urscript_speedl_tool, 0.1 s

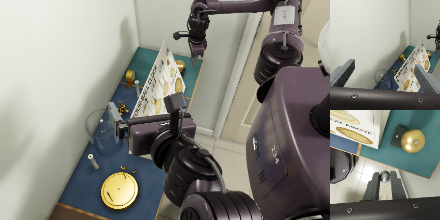R 127 860 867, -3 100 -1, -13 1 99, 19. L -47 425 303, -40 36 84, 91 27 31, 110. Base. Camera 1017, 0 82 57, 100 0 0

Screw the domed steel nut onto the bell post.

speedl(in_tool([0.046, 0.209, 0.064, 0.01, -0.06, -0.04]), a=5) # right
rq_move(232) # right
speedl(in_tool([0.002, 0.004, -0.002, 0.00, 0.00, 0.00]), a=5) # left
rq_move(0) # left
set_base([0.000, 0.000, 0.00])
